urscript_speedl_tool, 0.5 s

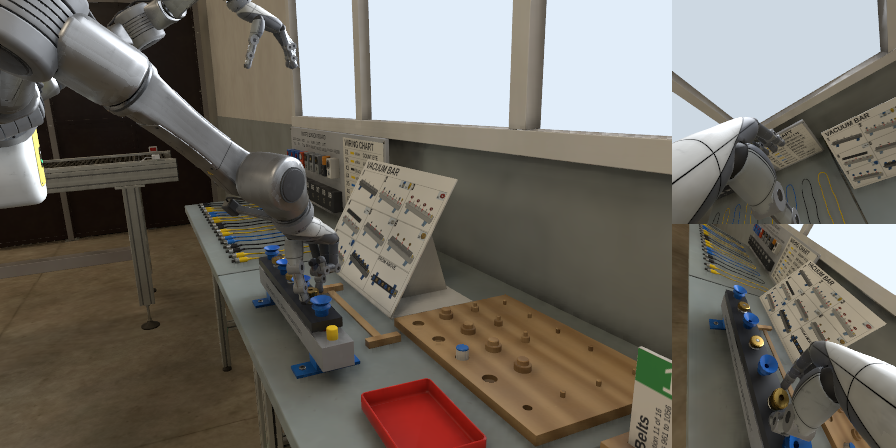R -57 316 813, 0 100 -1, 47 1 88, 21, tips 14 24 134, 16 77 136, 7 47 78, -11 44 71. L -159 -91 1338, 0 100 0, -84 0 -54, 104, tips 9 10 133, 25 -112 135, 6 -113 135, -11 -113 131. Camera 415, -1 24 97, 100 5 0

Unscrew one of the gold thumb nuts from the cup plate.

speedl(in_tool([0.004, 0.004, 0.002, 0.01, 0.02, 0.87]), a=5) # right
rq_move(203) # right
set_thumb([0.000, 0.000, 0.000]) # right
set_index([0.000, 0.000, 0.000]) # right
set_middle([0.000, 0.000, 0.000]) # right
set_ring([0.000, 0.000, 0.000]) # right
speedl(in_tool([0.000, 0.000, 0.000, 0.00, 0.00, 0.00]), a=5) # left
rq_move(0) # left
set_thumb([0.000, 0.000, 0.000]) # left
set_index([0.000, 0.000, 0.000]) # left
set_middle([0.000, 0.000, 0.000]) # left
set_ring([0.000, 0.000, 0.000]) # left
